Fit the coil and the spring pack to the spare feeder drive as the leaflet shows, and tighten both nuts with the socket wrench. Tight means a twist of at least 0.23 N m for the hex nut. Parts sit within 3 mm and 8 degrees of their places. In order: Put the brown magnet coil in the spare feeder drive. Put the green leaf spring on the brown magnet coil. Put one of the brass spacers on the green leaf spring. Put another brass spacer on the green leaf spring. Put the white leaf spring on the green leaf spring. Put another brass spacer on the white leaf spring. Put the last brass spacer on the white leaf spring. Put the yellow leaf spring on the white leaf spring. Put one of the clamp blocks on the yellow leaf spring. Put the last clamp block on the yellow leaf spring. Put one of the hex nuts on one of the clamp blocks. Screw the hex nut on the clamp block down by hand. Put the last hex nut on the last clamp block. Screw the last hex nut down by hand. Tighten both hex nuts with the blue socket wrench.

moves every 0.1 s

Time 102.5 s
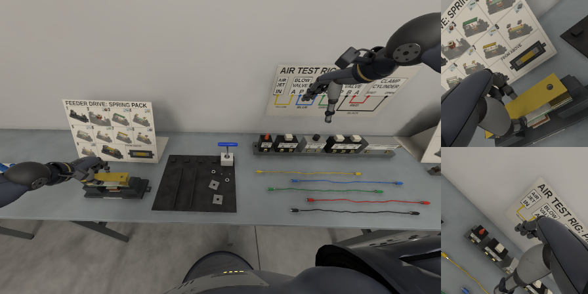C549 R575566350500600500483500599096t515488623i521606624m504606625r487607622l472604602e629522262 L384629326500600504499504400020t515478624i515430625m506455563r490457556l478458551e360559226

hold
L500499500
hold
L500499500
L500498500499501500500
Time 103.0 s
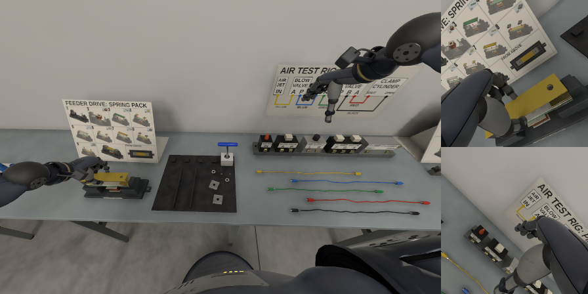C549 R575566350500600500483500599096t515488623i521606624m504606625r487607622l472604602e629522262 L384629326500600504499504400020t515478624i515430625m506455563r490457556l478458551e360559226

L500496500499502501500
hold
hold
L500499500
hold
L500500500
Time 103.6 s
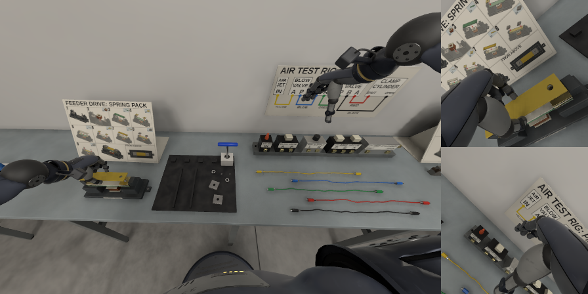C549 R575566350500600500483500599096t515488623i521606624m504606625r487607622l472604602e629522262 L384627326499600503497503400020t515478624i515430625m506455563r490457556l478458551e360558226

L500501500
L500502500
L500503500500500499500
L501503500
L500502500500498500500
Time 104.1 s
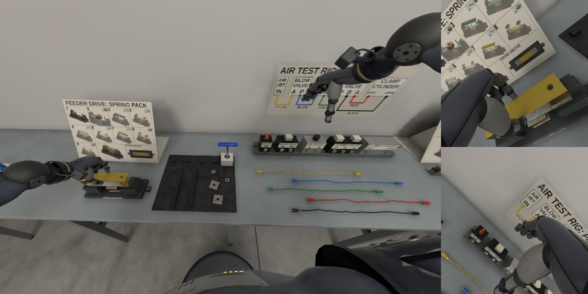C549 R575566350500600500483500599096t515488623i521606624m504606625r487607622l472604602e629522262 L384629326500600503497503400020t515478624i515430625m506455563r490457556l478458551e361559226

L500501500
L500501500500501500500
L500501500500503500500
L500501500500500500500
L500501500500497500500
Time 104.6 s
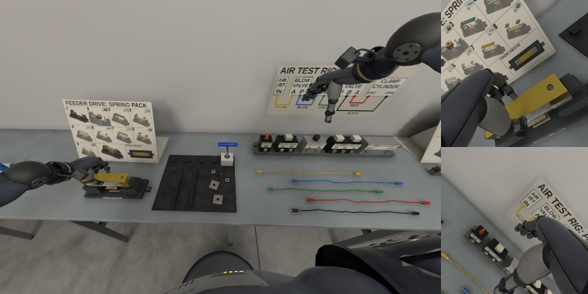C549 R575566350500600500483500599096t515488623i521606624m504606625r487607622l472604602e629522262 L384629326500600503498503400020t515478624i515430626m506455563r490457556l478458551e361559227

L500501500500499500500
L500501500500503500500
L500501499500502500500
L500501499
L500500500500499500500
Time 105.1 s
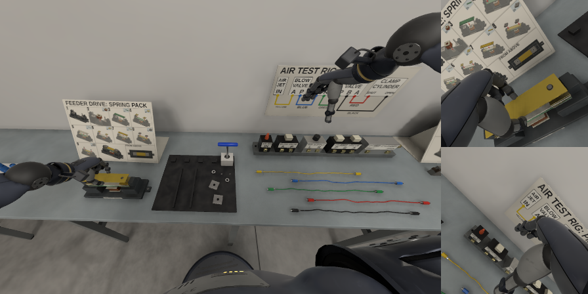C549 R575566350500600500483500599096t515488623i521606624m504606625r487607622l472604602e629522262 L384630326500600503497503400020t515478624i515430626m506455563r490457556l478458551e361559227

L500500500
hold
hold
L500505500
L500510500e500500504
